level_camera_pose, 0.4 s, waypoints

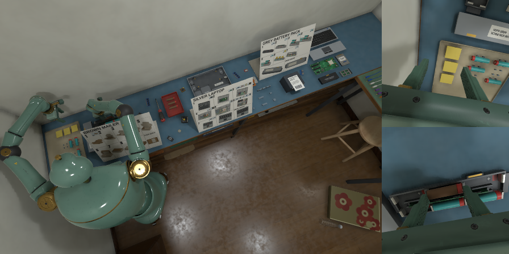R -632 1316 493, 0 100 0, 94 0 34, 64. L -874 1183 453, 0 100 0, 33 0 -94, 61. Base. Camera 1354, -2 95 30, 100 2 0
R342829373500600500594500534064 L282796363500600500533500406061 B500500500

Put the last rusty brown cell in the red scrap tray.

R342822373500600500594500534057
